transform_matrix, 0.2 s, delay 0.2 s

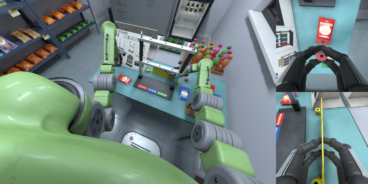R 707 -10 64, 8 70 -70, 99 -11 0, 0, tips 19 -5 145, 18 7 146, -18 7 146, -18 -5 145. L 547 403 151, 0 1 -100, -100 0 0, 0, tips 19 1 146, 18 -6 146, -18 -7 145, -18 7 147. Base. Camera 97 28 671, 47 21 -86, 40 -92 0
right matrix: 0.077 0.994 0.081 0.707 0.701 -0.111 0.705 -0.010 0.709 0.003 -0.705 0.064; gripper: 0.000; thumb: 0.019 -0.005 0.145; index: 0.018 0.007 0.146; middle: -0.018 0.007 0.146; ring: -0.018 -0.005 0.145
left matrix: 0.000 -1.000 0.001 0.547 -1.000 0.000 0.006 0.403 -0.006 -0.001 -1.000 0.151; gripper: 0.000; thumb: 0.019 0.001 0.146; index: 0.018 -0.006 0.146; middle: -0.018 -0.007 0.145; ring: -0.018 0.007 0.147
base: 0.000 0.000 0.000

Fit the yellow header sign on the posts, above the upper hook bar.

right matrix: 0.076 0.994 0.081 0.707 0.701 -0.111 0.704 -0.010 0.709 0.003 -0.705 0.071; thumb: 0.019 0.026 0.123; index: 0.018 -0.037 0.109; middle: -0.018 -0.037 0.109; ring: -0.018 0.037 0.111
left matrix: 0.000 -1.000 0.001 0.547 -1.000 0.000 0.006 0.403 -0.006 -0.001 -1.000 0.158; thumb: 0.019 -0.003 0.144; index: 0.018 0.004 0.142; middle: -0.018 0.000 0.142; ring: -0.018 -0.003 0.142
